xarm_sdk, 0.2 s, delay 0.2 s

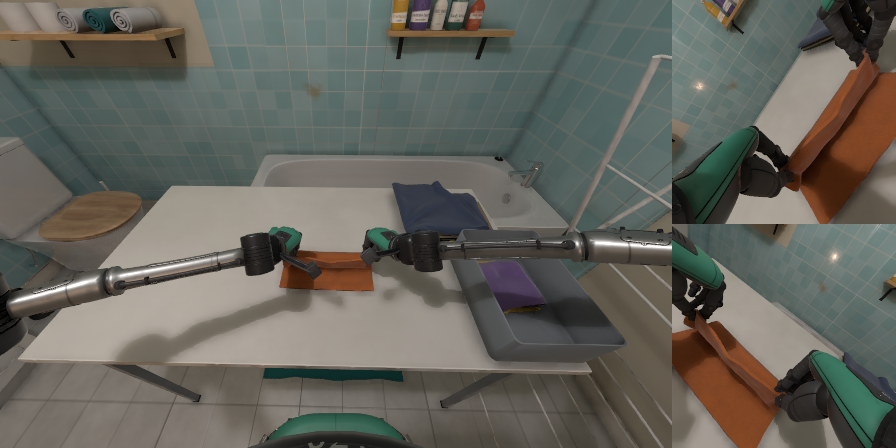R 489 -86 70, 10 19 -98, 96 26 15, 0, tips 14 42 124, 22 51 126, 4 48 126, -12 47 122, -27 49 110. L 493 123 69, 18 16 -97, -95 30 -12, 0, tips 16 -41 124, 22 -52 126, 8 -51 125, -12 -47 122, -28 -49 109. Base. Head 0 41. Camera 109 0 574, 71 0 -70, 0 -100 0
right.set_servo_cartesian([489.5, -86.3, 70.0, 171.6, -9.2, 106.4])
right.set_gripper_position(0)
right.move_thumb(13.9, 41.6, 124.0)
right.move_index(21.9, 51.3, 126.0)
right.move_middle(3.7, 48.4, 126.0)
right.move_ring(-12.3, 47.2, 121.9)
right.move_little(-27.1, 48.8, 109.6)
left.set_servo_cartesian([493.4, 123.4, 69.3, -172.9, 11.9, -106.3])
left.set_gripper_position(0)
left.move_thumb(15.7, -41.1, 124.4)
left.move_index(21.7, -52.2, 126.2)
left.move_middle(8.3, -51.4, 125.0)
left.move_ring(-12.3, -47.4, 122.0)
left.move_little(-27.9, -48.6, 109.5)
base.move(0.0, 0.0, 0.0)
head.move(-0.1, 41.3)

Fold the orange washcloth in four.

right.set_servo_cartesian([467.1, -86.8, 39.9, 169.7, -8.6, 106.6])
right.move_thumb(21.6, 82.9, 97.7)
right.move_index(18.7, 25.3, 112.0)
right.move_middle(5.8, 34.0, 117.9)
right.move_ring(-12.3, 47.4, 121.9)
right.move_little(-27.5, 49.2, 109.5)
left.set_servo_cartesian([471.5, 123.3, 39.6, -171.0, 12.4, -105.9])
left.move_thumb(21.5, -84.5, 97.6)
left.move_index(18.1, -24.6, 112.0)
left.move_middle(4.8, -38.7, 118.0)
left.move_ring(-12.3, -47.3, 122.0)
left.move_little(-27.8, -48.6, 109.5)
base.move(0.0, 0.1, 0.0)
